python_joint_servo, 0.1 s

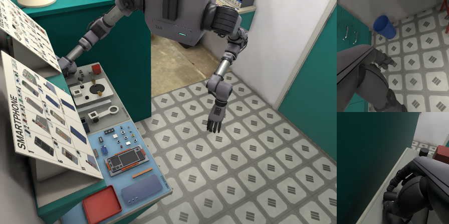R joints -10 47 73 34 -107 -154, 166 -678 869, -14 -48 -86, -89 44 -11, 9, tips 15 29 124, 22 62 126, 5 45 62, -12 43 56, -28 41 51. L joints -57 7 126 0 -51 0, 82 305 826, -33 10 -94, -94 8 34, 96, tips 15 12 123, 26 -105 124, 5 -106 125, -16 -106 122, -40 -102 103. Torso joints 569. Base. Camera 1025 418 1857, -63 -27 -73, -44 90 5
right.servo_j([-0.171, 0.815, 1.280, 0.600, -1.869, -2.692])
right.gripper.move(0.009)
right.move_thumb(0.015, 0.029, 0.124)
right.move_index(0.022, 0.062, 0.126)
right.move_middle(0.005, 0.045, 0.062)
right.move_ring(-0.012, 0.043, 0.056)
right.move_little(-0.028, 0.041, 0.051)
left.servo_j([-1.002, 0.122, 2.200, -0.005, -0.896, 0.000])
left.gripper.move(0.096)
left.move_thumb(0.015, 0.012, 0.123)
left.move_index(0.026, -0.105, 0.124)
left.move_middle(0.005, -0.106, 0.125)
left.move_ring(-0.016, -0.106, 0.122)
left.move_little(-0.040, -0.102, 0.103)
torso.move(0.569)
base.move(0.000, 0.000, 0.000)

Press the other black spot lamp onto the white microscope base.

right.servo_j([-0.195, 0.834, 1.333, 0.634, -1.892, -2.659])
right.gripper.move(0.017)
right.move_thumb(0.016, 0.023, 0.124)
right.move_index(0.023, 0.069, 0.126)
right.move_middle(0.005, 0.044, 0.068)
right.move_ring(-0.012, 0.041, 0.061)
right.move_little(-0.028, 0.040, 0.055)
